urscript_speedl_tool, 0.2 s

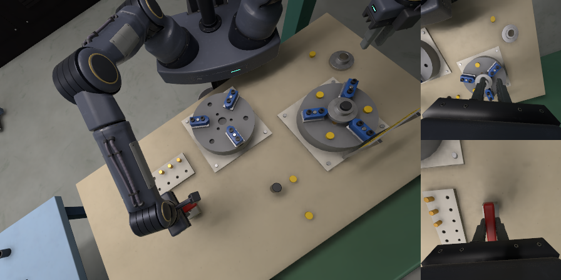R -212 652 -33, 1 100 0, 55 0 -84, 20. L 326 471 383, -1 100 0, 99 1 13, 24. Base. Camera 763, -18 94 29, 98 19 0

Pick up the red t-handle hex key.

speedl(in_tool([0.004, 0.003, -0.108, 0.01, 0.00, -0.09]), a=5) # right
rq_move(255) # right
speedl(in_tool([0.000, 0.000, 0.000, 0.00, 0.00, 0.00]), a=5) # left
rq_move(198) # left
set_base([0.000, 0.000, 0.00])
